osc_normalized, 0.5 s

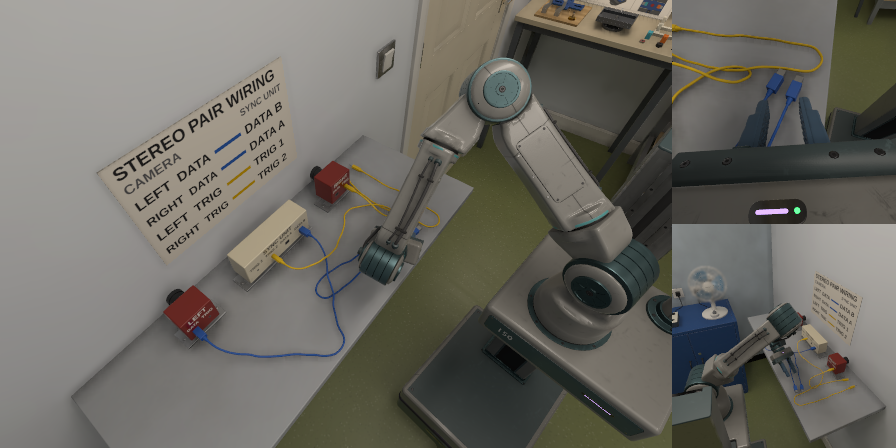R 157 -371 61, -74 -29 -61, -37 93 1, 32. Base. Camera 630 -76 821, -40 -46 -80, -72 70 -4

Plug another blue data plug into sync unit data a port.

[-0.016, 0.019, -0.072, -0.023, 0.017, -0.307, 0.42, 0.000, 0.000, 0.000]
